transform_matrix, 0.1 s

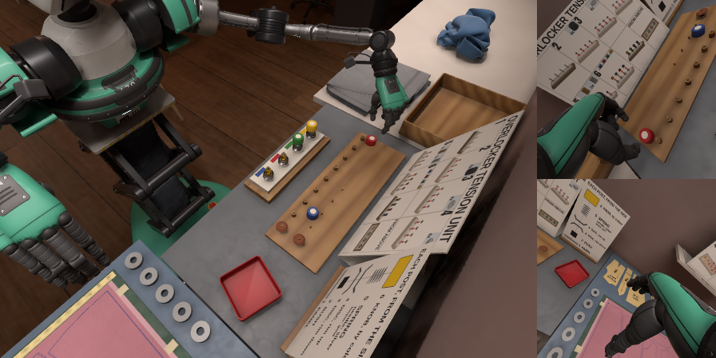R 451 -281 1122, 0 0 -100, 100 0 0, 96, tips 15 -12 123, 21 106 124, 4 106 125, -13 107 122, -28 104 102. L 608 454 890, 0 0 -100, -86 51 0, 27, tips 15 -18 125, 15 -76 126, 6 -44 74, -10 -40 66, -21 -39 60. Base. Camera 793 -237 1525, -39 43 -81, 76 65 -3
right matrix: 0.000 1.000 0.000 0.451 1.000 0.000 0.000 -0.281 0.000 0.000 -1.000 1.122; gripper: 0.096; thumb: 0.015 -0.012 0.123; index: 0.021 0.106 0.124; middle: 0.004 0.106 0.125; ring: -0.013 0.107 0.122; little: -0.028 0.104 0.102
left matrix: -0.507 -0.862 0.004 0.608 -0.862 0.507 0.002 0.454 -0.004 -0.003 -1.000 0.890; gripper: 0.027; thumb: 0.015 -0.018 0.125; index: 0.015 -0.076 0.126; middle: 0.006 -0.044 0.074; ring: -0.010 -0.040 0.066; little: -0.021 -0.039 0.060
base: 0.000 0.000 0.000

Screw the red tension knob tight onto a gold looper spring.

right matrix: 0.000 1.000 0.000 0.452 1.000 0.000 0.000 -0.281 0.000 0.000 -1.000 1.122
left matrix: -0.505 -0.863 0.005 0.607 -0.863 0.505 0.004 0.453 -0.006 -0.003 -1.000 0.883; index: 0.015 -0.075 0.126
